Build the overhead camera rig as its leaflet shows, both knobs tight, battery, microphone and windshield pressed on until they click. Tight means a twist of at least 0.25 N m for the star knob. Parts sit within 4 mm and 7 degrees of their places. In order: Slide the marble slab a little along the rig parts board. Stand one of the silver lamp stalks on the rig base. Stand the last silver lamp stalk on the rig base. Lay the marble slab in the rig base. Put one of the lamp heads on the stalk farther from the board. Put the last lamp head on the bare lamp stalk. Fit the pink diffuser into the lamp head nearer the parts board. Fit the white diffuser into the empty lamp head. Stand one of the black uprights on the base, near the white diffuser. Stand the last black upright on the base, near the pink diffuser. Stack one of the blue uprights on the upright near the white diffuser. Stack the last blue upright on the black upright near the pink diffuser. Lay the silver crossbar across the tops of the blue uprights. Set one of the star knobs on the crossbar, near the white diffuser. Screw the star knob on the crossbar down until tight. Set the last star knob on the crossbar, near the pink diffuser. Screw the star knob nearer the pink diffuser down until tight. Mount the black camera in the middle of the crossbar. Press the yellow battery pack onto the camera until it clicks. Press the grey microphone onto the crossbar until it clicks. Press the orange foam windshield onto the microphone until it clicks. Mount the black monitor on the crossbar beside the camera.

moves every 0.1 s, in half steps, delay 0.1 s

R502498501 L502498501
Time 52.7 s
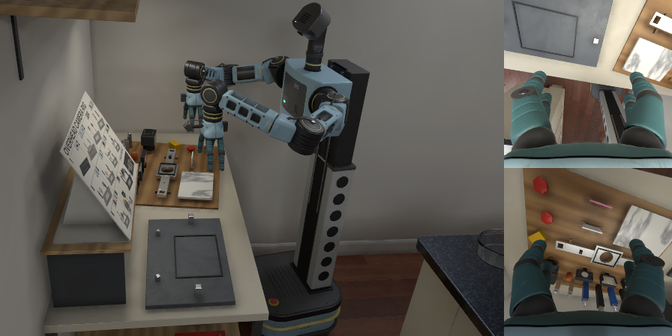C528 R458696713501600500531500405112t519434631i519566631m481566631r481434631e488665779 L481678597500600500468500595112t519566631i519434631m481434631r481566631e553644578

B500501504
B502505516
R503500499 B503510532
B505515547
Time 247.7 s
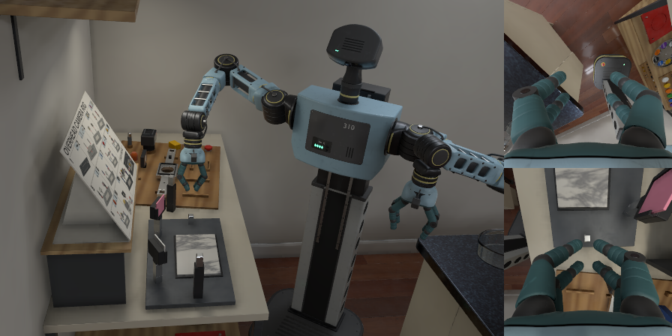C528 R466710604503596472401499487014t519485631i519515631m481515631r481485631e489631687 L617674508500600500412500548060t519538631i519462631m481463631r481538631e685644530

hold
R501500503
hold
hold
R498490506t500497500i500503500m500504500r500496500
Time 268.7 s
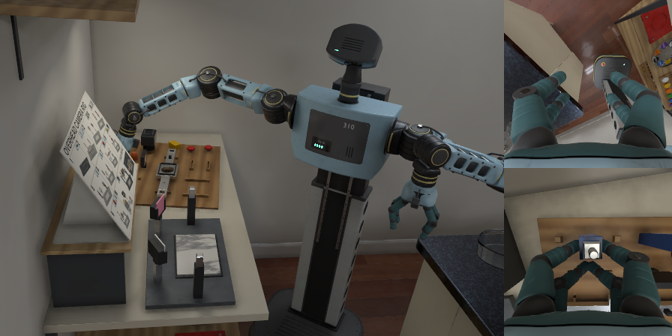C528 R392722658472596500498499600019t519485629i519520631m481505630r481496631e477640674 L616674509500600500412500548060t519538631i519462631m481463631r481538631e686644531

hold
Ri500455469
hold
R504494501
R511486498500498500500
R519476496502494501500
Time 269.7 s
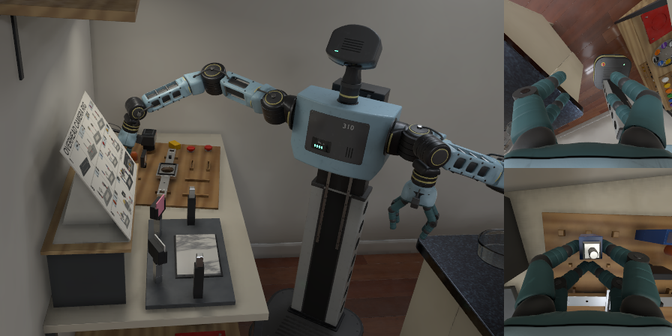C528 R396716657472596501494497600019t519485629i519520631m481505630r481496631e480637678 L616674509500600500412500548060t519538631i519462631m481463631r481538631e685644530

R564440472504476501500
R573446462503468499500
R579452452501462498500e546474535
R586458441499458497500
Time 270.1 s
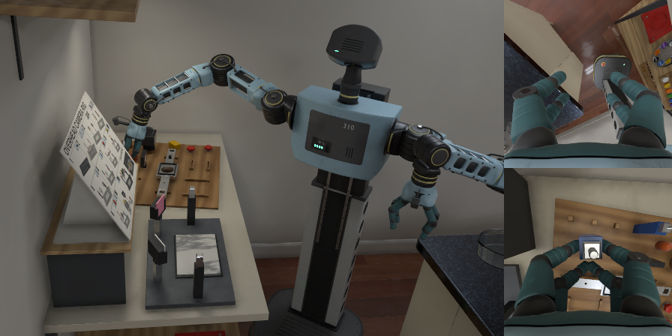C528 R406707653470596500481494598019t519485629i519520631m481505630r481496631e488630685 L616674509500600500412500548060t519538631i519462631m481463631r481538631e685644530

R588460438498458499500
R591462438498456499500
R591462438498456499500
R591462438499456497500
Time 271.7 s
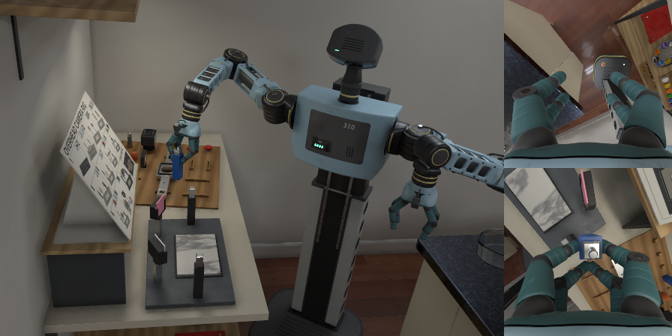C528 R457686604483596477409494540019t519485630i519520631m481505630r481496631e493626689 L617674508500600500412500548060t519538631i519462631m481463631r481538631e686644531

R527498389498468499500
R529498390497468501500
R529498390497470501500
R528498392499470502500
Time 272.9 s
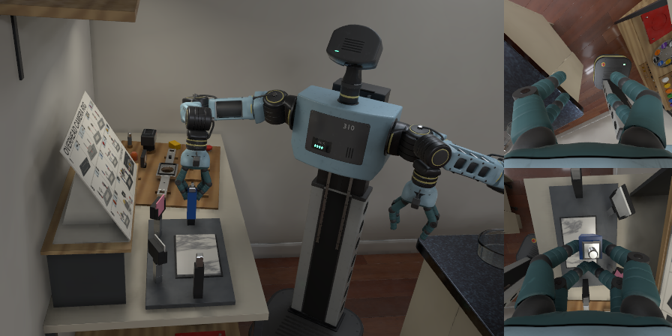C528 R471686549498596472401495490019t519485630i519520631m481505630r481496631e466655638 L617674508500600500412500548060t519538631i519462631m481463631r481538631e686644531

R517504434
R515504433
R515504433
R515504433
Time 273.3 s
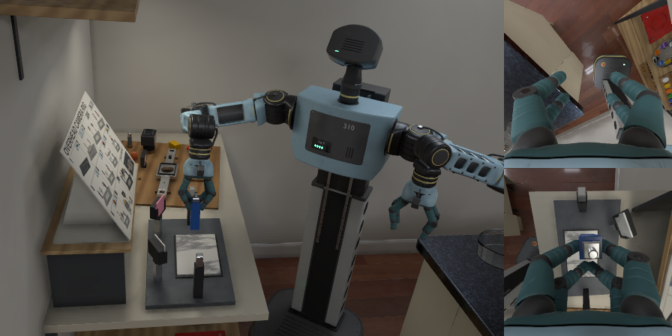C528 R474687537499596472401495488019t519485630i519520631m481505630r481496631e467657625 L617674508500600500412500548060t519538631i519462631m481463631r481538631e686644531

R515504433
R514504435t500526487i500455467
R514504435
R514506438
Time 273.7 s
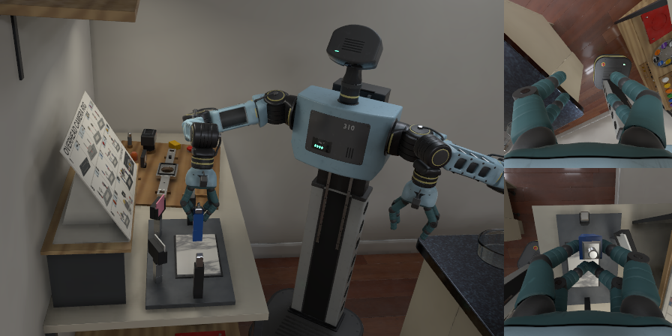C528 R477688526499596472401495488019t519485630i519519631m481505630r481496631e470658614 L617674508500600500412500548060t519538631i519462631m481463631r481538631e686644531

R511504447
R508502462
R504500479
hold
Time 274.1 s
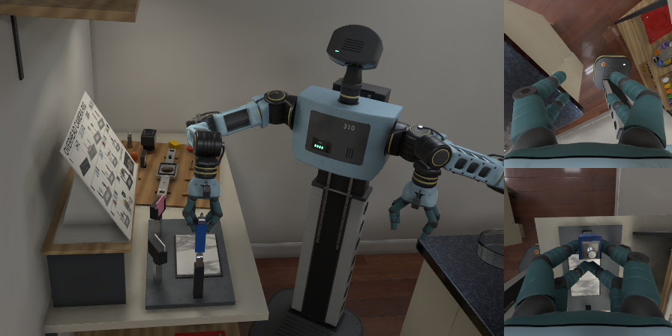C528 R480689516498596472401495488019t519484630i519519631m481505630r481496631e474658605 L617674508500600500412500548060t519538631i519462631m481463631r481538631e686644531

hold
R498498503
hold
hold
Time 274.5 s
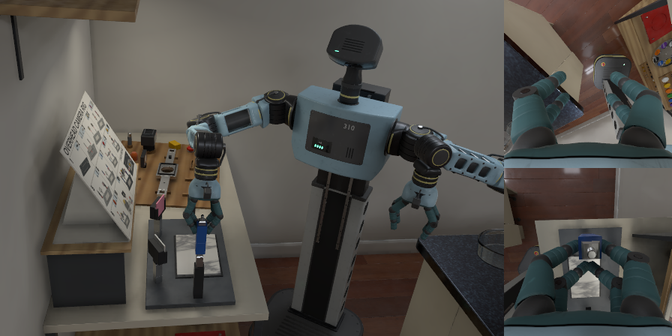C528 R480689515498596471401494488019t519484630i519519631m481505630r481496631e475657604 L617674508500600500412500548060t519538631i519462631m481463631r481538631e686644531

hold
hold
R498498503
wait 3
R499502504
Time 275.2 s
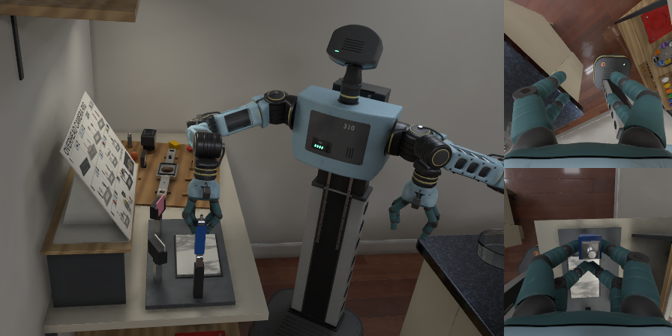C528 R479689515498596471401494488019t519484630i519519631m481505630r481496631e475657604 L617674508500600500412500548060t519538631i519462631m481463631r481538631e686644531

R499504504499500497500
R499508504
R499506504499498497500
R501508503
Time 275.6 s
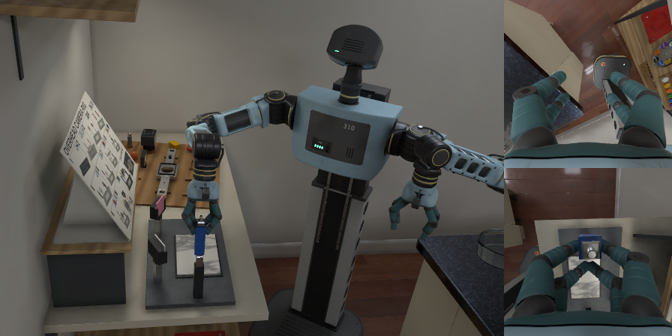C528 R479690515499596471401495488019t519484630i519519631m481505630r481496631e474658604 L617674508500600500412500548060t519538631i519462631m481463631r481538631e686644531

R501506503
R501508503
R501508503
R501510503
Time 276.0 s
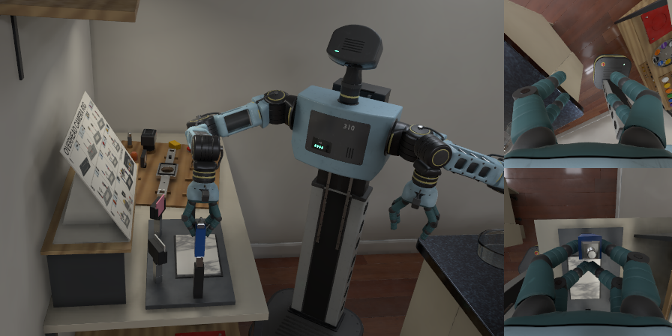C528 R479691515500596471401496487019t519484630i519519631m481505630r481496631e474658604 L617674508500600500412500548060t519538631i519462631m481463631r481538631e686644531

R501510503
R501512503
R501514503
R501516503
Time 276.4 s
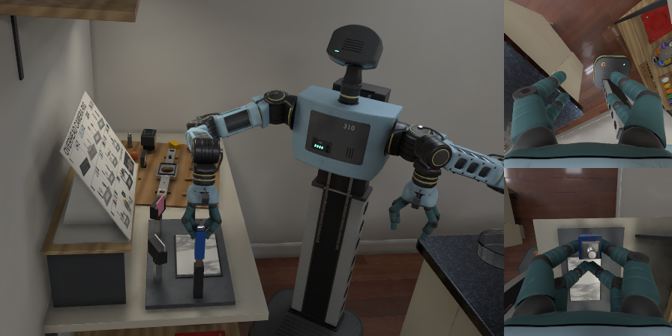C528 R479693515500596471401496487019t519484630i519519631m481505630r481496631e474659605 L617674508500600500412500548060t519538631i519462631m481463631r481538631e686644531

R501520503
R501522503
R501524503
R501524503
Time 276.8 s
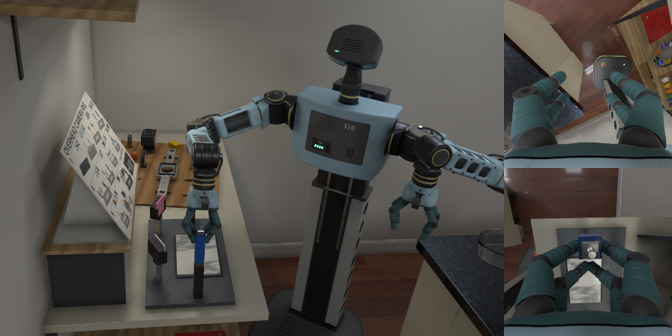C528 R479697515500596471401496487019t519484630i519519631m481505630r481496631e474661605 L617674508500600500412500548060t519538631i519462631m481463631r481538631e686644531

R499522504
R499514504
hold
hold
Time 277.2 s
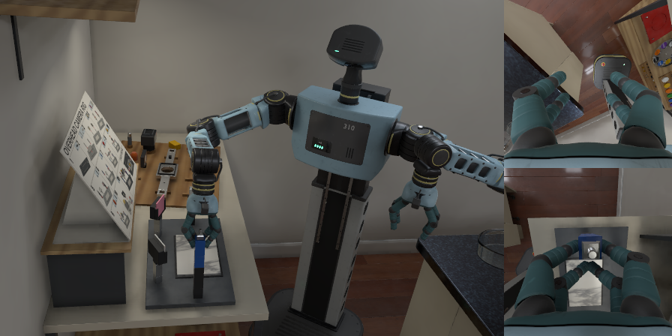C528 R479700515500596471401496487019t519484630i519519631m481505630r481496631e475662606 L617674508500600500412500548060t519538631i519462631m481463631r481538631e686644531

Rt500520491i500463477m500469477r500533475
Rt500507498i500486495m500488494r500512494
Rt500499500i500501500m500501500r500499500
Rt500497500i500503500m500503500r500497500
Rt500495500i500505500m500505500r500495500
Rt500485500i500514500m500520500r500478500
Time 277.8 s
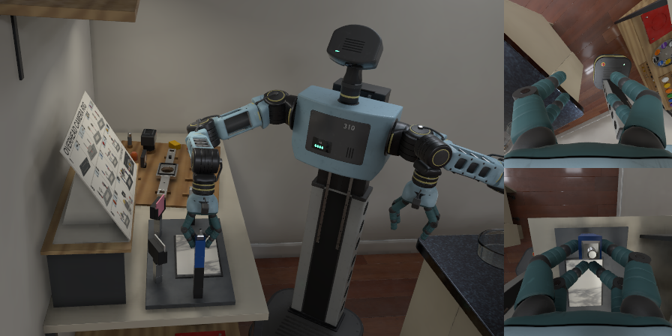C528 R479701515500596471401496487024t519481630i519522631m481508631r481493631e475662606 L617674508500600500412500548060t519538631i519462631m481463631r481538631e686644531

Rt500485501r500478500
Rt500492501i500506500m500516500
Rt500501500i500498500m500508500
Rt500503500i500496500
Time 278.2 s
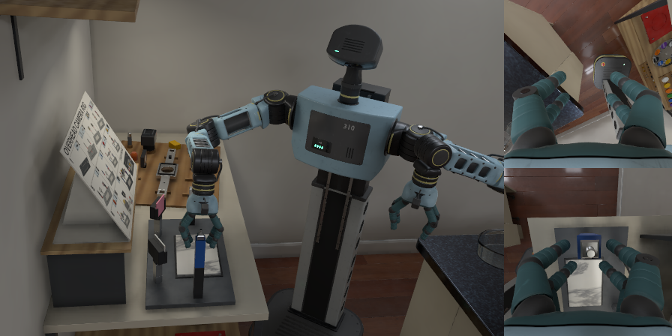C528 R479701515500596471401496487048t519468631i519533631m481526631r481473631e475662606 L617674508500600500412500548060t519538631i519462631m481463631r481538631e686644531

hold
hold
Rm500501500
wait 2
R500490512
R497482522
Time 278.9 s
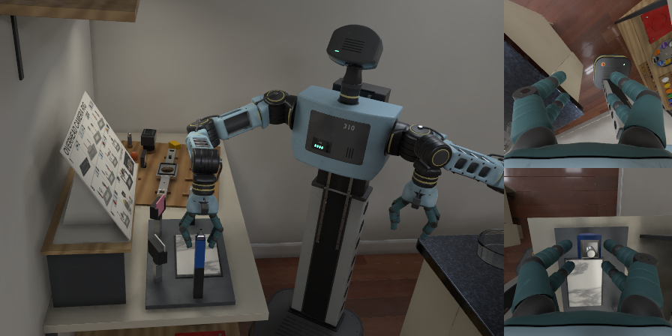C528 R479701515500596471401496487042t519471631i519529631m481529631r481471631e475662606 L617674508500600500412500548060t519538631i519462631m481463631r481538631e686644531

R496472536
R495466544
R491466554501502498500
R489472560501506498500
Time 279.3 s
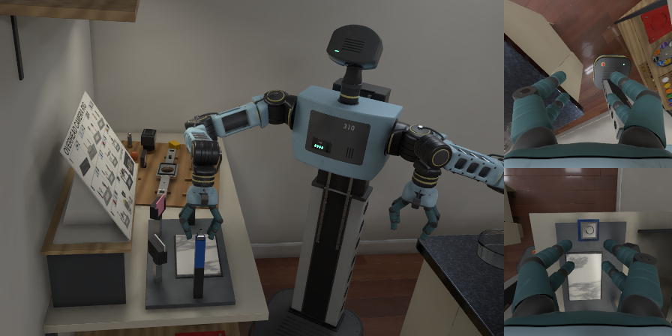C528 R479696521499596471401496487042t519471631i519529631m481529631r481471631e472661610 L617674508500600500412500548060t519538631i519462631m481463631r481538631e686644531

R484482573499512497500
R478492588499516497500
R472496606499522497500
R468500618501524498500
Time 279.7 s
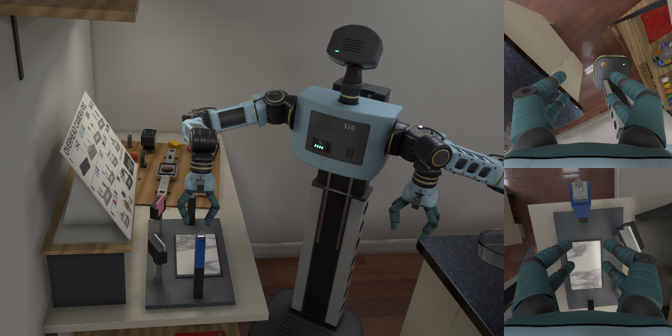C528 R475693533498595470400497494042t519471631i519529631m481529631r481471631e469660621 L617674508500600500412500548060t519538631i519462631m481463631r481538631e686644531

R468500622501526498500
R467500624501528498500
R467500624501528498500
R467500624499528497500
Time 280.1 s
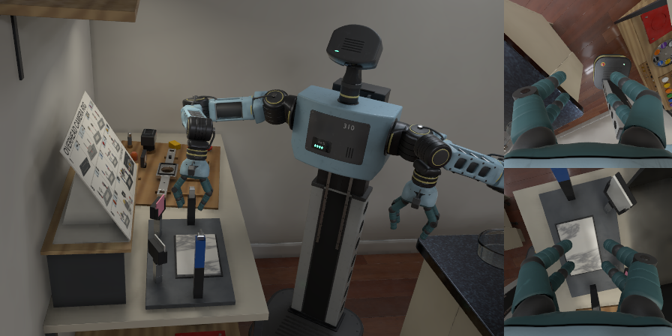C528 R469693553494595470401497510042t519471631i519529631m481529631r481471631e466656641 L617674508500600500412500548060t519538631i519462631m481463631r481538631e686644531

R469500625499528497500
R467500627499528497500
R466500628501526498500
R467500627501526498500
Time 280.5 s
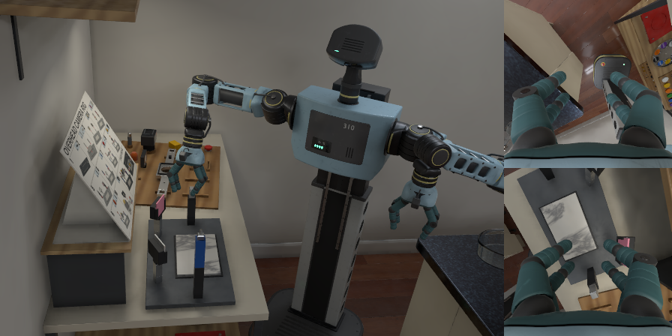C528 R464693571491595470403498524042t519471631i519529631m481529631r481471631e471644664 L617674508500600500412500548060t519538631i519462631m481463631r481538631e686644531

R469500625501528498500
R470500623499528497500
R467502624499528497500
R465504623499528497500
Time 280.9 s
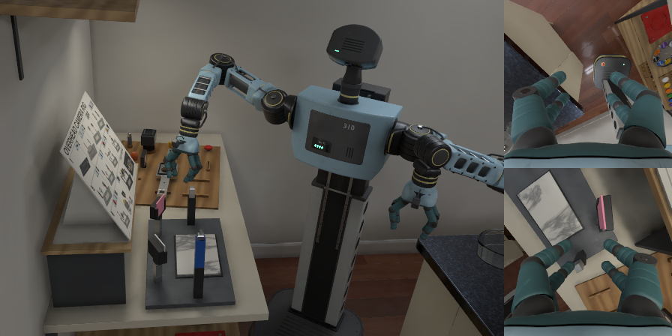C528 R457694594487595472409499541042t519471631i519529631m481529631r481471631e484628680 L617674508500600500412500548060t519538631i519462631m481463631r481538631e686644531

R459506621498528499500
R456508619500530500500
R448510616500532500500
R443512613502534501500
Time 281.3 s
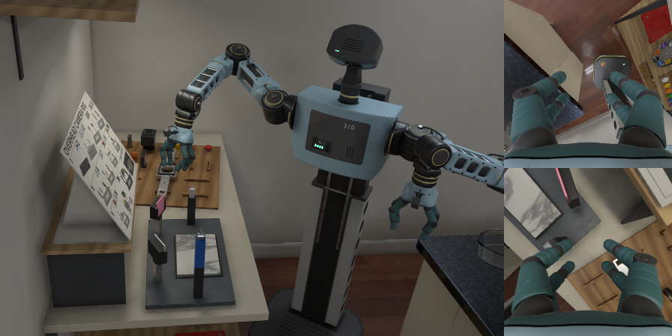C528 R451695612483595473415500553042t519471631i519529631m481529631r481471631e498621690 L617674508500600500412500548060t519538631i519462631m481463631r481538631e685644530

R435516610501536503500e531498518
R433518607501536503500
R431522606499538504500
R432522604499538504500
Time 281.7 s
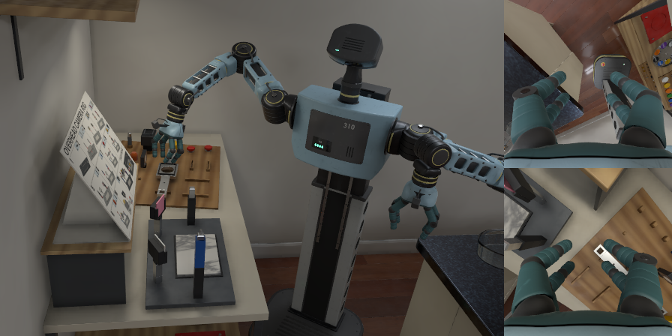C528 R438698633477595477430500571042t519471631i519529631m481529631r481471631e504620693 L617674508500600500412500548060t519538631i519462631m481463631r481538631e686644531

R432522604499538504500
R431520603501536503500
R431520603501536503500
R430520600501536503500e482522498
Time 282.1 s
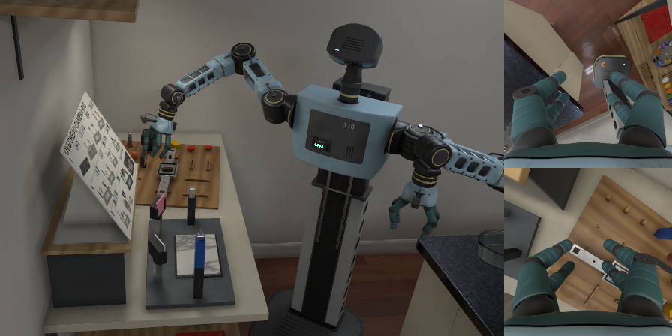C528 R426702650471594482447500585042t519471631i519529631m481529631r481471631e505621694 L617674508500600500412500548060t519538631i519462631m481463631r481538631e686643531

R429522602499536504500
R427524601499536504500
R427524601501536506500
R431522598502536504500
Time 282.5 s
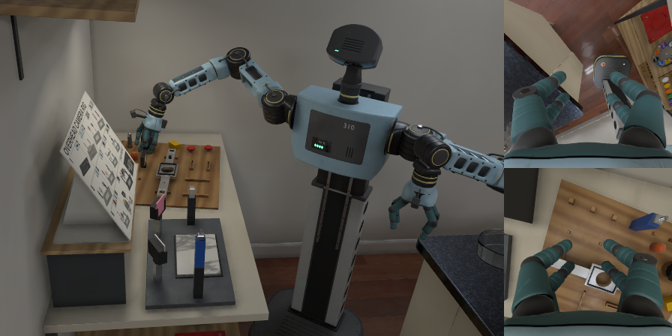C528 R413706667467593487465501594042t519471631i519529631m481529631r481471631e501625693 L617674509500600500412500548060t519538631i519462631m481463631r481538631e686644531

R435522592502534504500
R441522583501532503500
R448524569499526504500
R455526559501522506500
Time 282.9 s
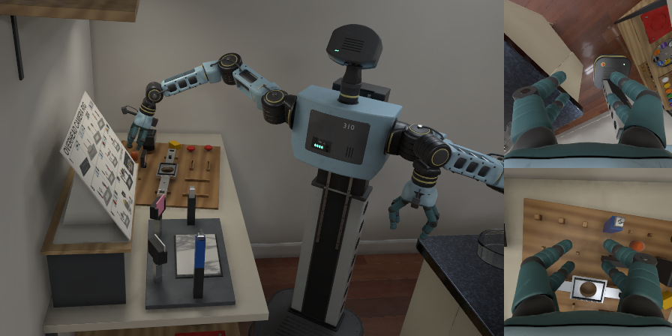C528 R403709681464593493482501598042t519471631i519529631m481529631r481471631e494631691 L616674509500600500412500548060t519538631i519462631m481463631r481538631e686644531

R459530548502518504500
R464532541502516504500
R469528530501512503500
R476522522501510503500
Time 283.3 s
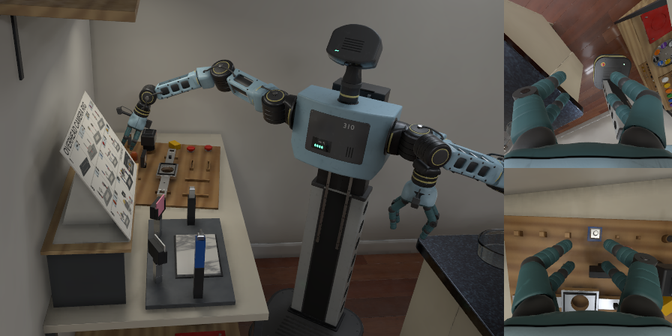C528 R395715691462593498495500600042t519471631i519529631m481529631r481471631e488636687 L616674509500600500412500548060t519538631i519462631m481463631r481538631e686644531

R485512512
hold
hold
hold
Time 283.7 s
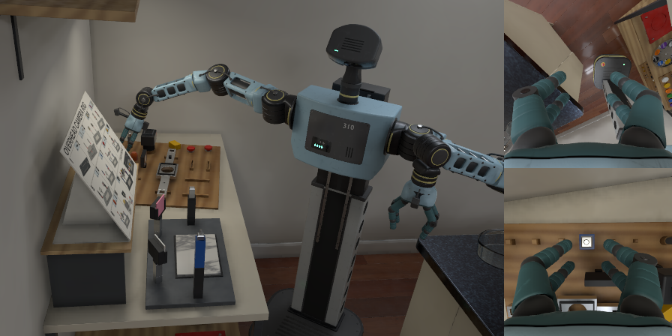C528 R392717694461592499498500600042t519471631i519529631m481529631r481471631e485640684 L616674509500600500412500548060t519538631i519462631m481463631r481538631e685644531

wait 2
R504498498
hold
R504498498
hold
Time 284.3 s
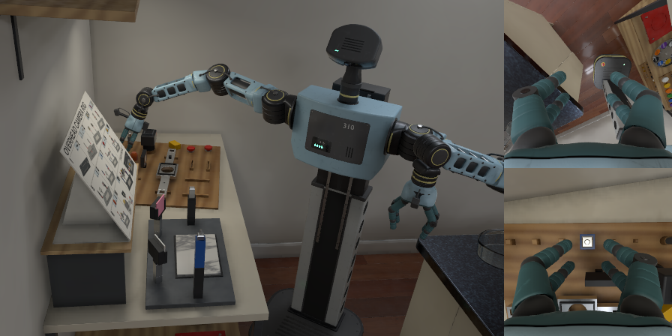C528 R392717693461592499498500600042t519471631i519529631m481529631r481471631e485640684 L616674509500600500412500548060t519538631i519462631m481463631r481538631e685644530

hold
R502510501
R500522500
R500534500
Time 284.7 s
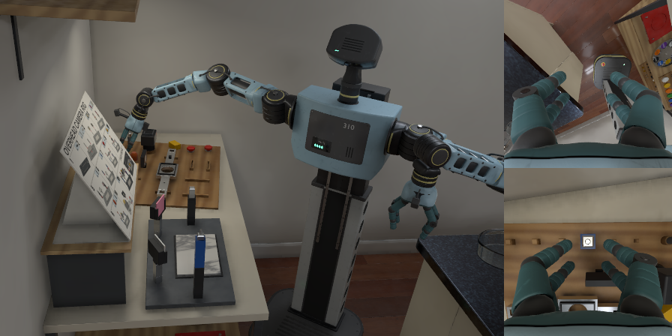C528 R392718693461592499498500600042t519471631i519529631m481529631r481471631e485640684 L616674509500600500412500548060t519538631i519462631m481463631r481538631e685644530

R498542499
R499544502
R498546499
R499540502
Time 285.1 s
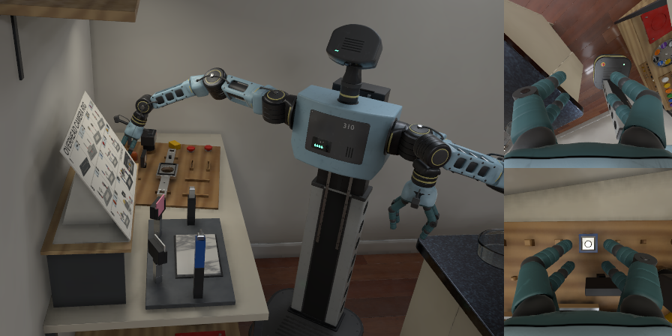C528 R392726693461592499498501600042t519471631i519529631m481529631r481471631e482643682 L616674509500600500412500548060t519538631i519462631m481463631r481538631e685644530

R499532502
R499518502502500501500
R502508501
hold
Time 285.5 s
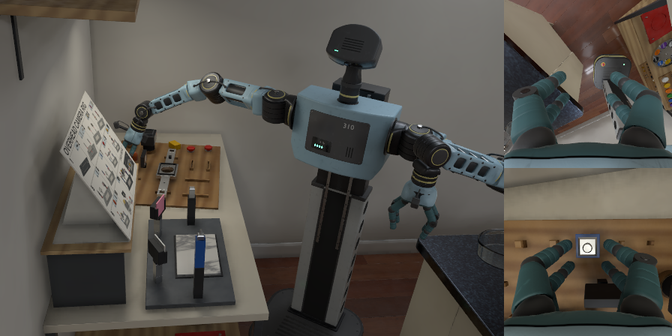C528 R391731693461592499498500600042t519471631i519529631m481529631r481471631e480646679 L616674509500600500412500548060t519538631i519462631m481463631r481538631e685644530

hold
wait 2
Rt500505500i500495500m500495500r500505500
hold
Rt500505500i500495500r500505500
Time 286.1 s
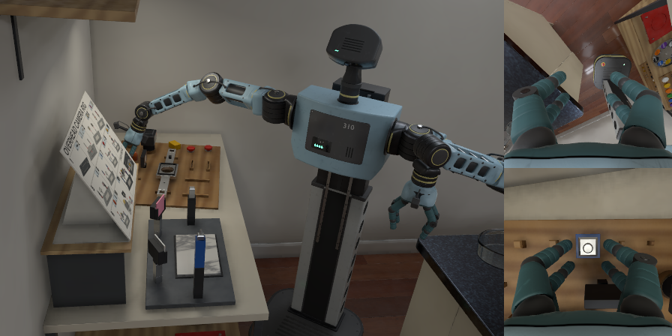C528 R391731693461592500498500600041t519472631i519529631m481528631r481472631e480647679 L616674509500600500412500548060t519538631i519462631m481463631r481538631e685644530

Rt500505500i500495500m500495500r500505500
Rt500505500i500495500m500495500r500505500
Rt500505500i500495500r500505500
Rt500505500i500495500m500495500r500505500
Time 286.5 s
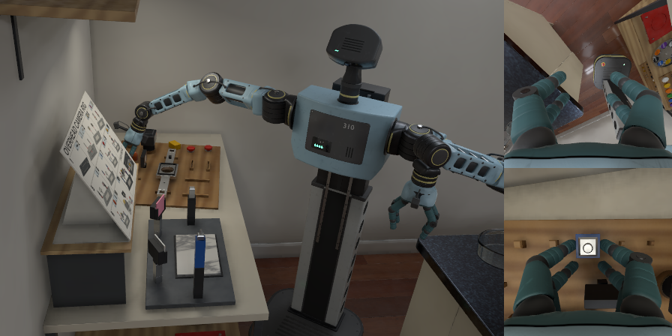C528 R391731693461592500498500600028t519478631i519522631m481522631r481478631e480647679 L616674509500600500412500548060t519538631i519462631m481463631r481538631e685644530

Rt500505500i500495500m500496500r500505500
Rt500499500i500500499m500496500r500505500
Rm500496500r500505500
Ri500500499m500496500r500505500
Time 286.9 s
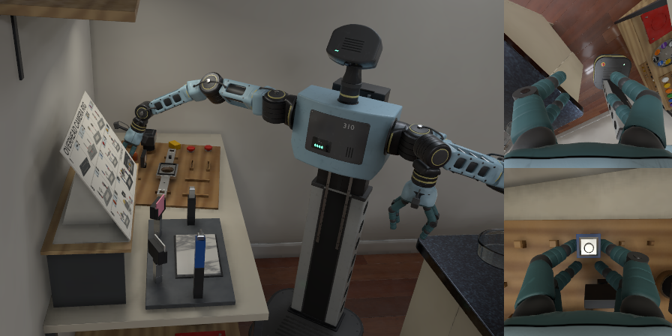C528 R391731693461592500498500600023t519481632i519520632m481518631r481483631e480647679 L616674509500600500412500548060t519538631i519462631m481463631r481538631e685644530

Rm500496500r500505500
Ri500501500m500496500r500505500
Rm500496500r500505500
Rm500496500r500505500
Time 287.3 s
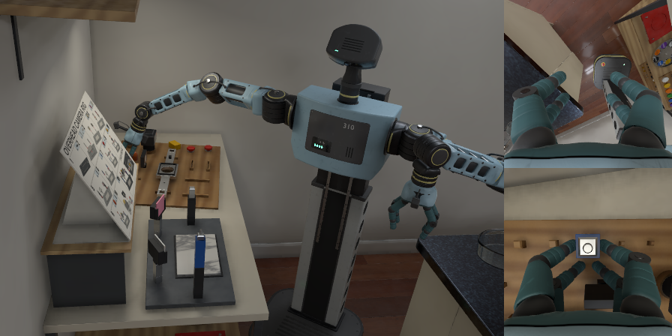C528 R391731693461592500498500600025t519479631i519521631m481513631r481489631e480647679 L616674509500600500412500548060t519538631i519462631m481463631r481538631e685644530

R503494499m500496500r500505500
R502486501m500496500r500504500
R502478501m500496500r500503500
R503472502t500506498i500492498m500493497r500508496
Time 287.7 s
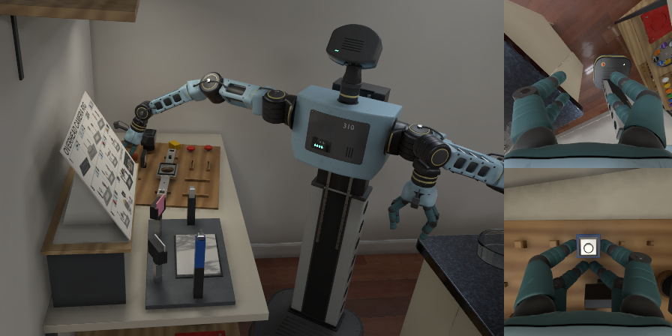C528 R391731693461592499498500600026t519479631i519522631m481509631r481494631e480646679 L616674509500600500412500548060t519538631i519462631m481463631r481538631e685644530

R504470501t500518492i500474489m500476485r500525484
R504468501t500502500i500499501m500496500r500501500
R503470499t500510497i500484494m500483492r500517491
R502470501t500521491i500467483m500468479r500532478
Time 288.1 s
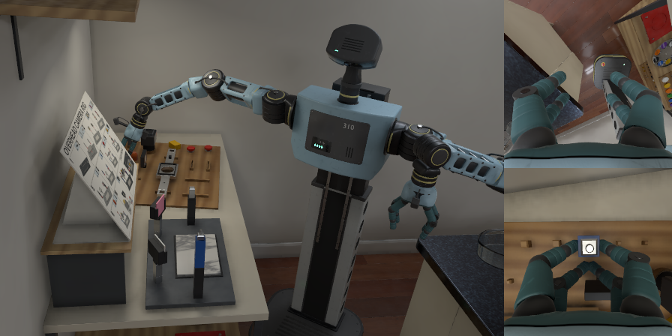C528 R391726693461592500498500600021t519483630i519520630m481507630r481496630e481644681 L616674509500600500412500548060t519538631i519462631m481463631r481538631e685644530

R502476501t500529483i500457470m500460464r500541463
Rt500528484i500458471m500460465
R503492499t500528484i500457470r500540463
Rt500527485m500460465
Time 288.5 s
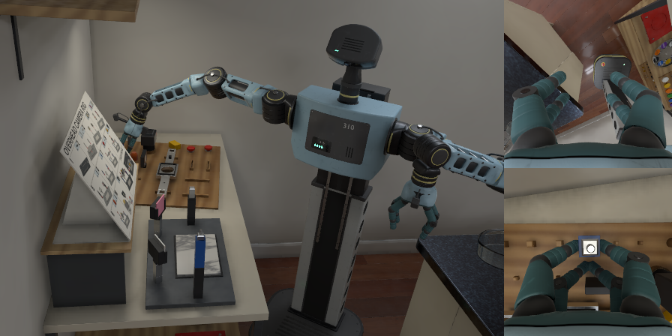C528 R391722693461592500498500600019t519484629i519519630m481506630r481497631e482642682 L616674509500600500412500548060t519538631i519462631m481463631r481538631e685644530

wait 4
R505498503
hold
hold
hold
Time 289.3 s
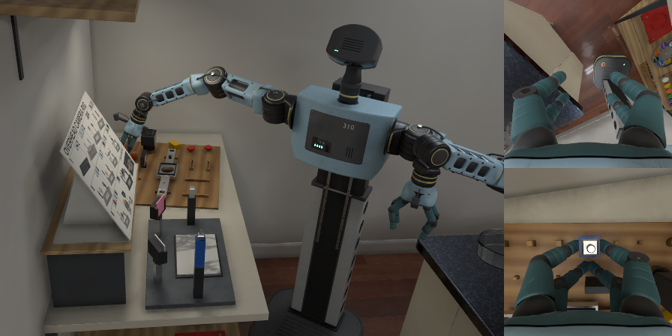C528 R391722693461592499498500600019t519484629i519519630m481506630r481497631e483642682 L616674509500600500412500548060t519538631i519462631m481463631r481538631e685644530

hold
R504488493500498500500
R509476487503496499500e515490514
R513464477
R514458471504494498500
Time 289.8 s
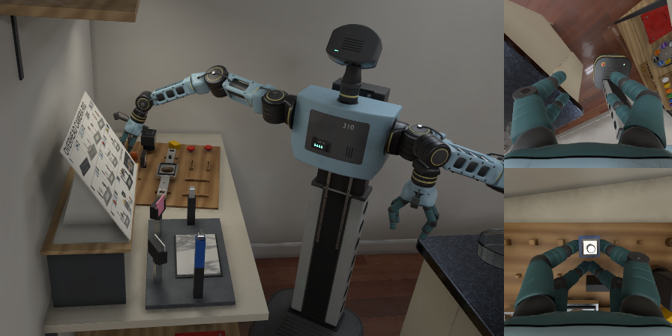C528 R392720692461592500497499600019t519484629i519519630m481506630r481497631e483641683 L616674509500600500412500548060t519538631i519462631m481463631r481538631e685644530

R516456468504494498500
R517456466504490498500
R525458461503486499500
R535460458502478501500
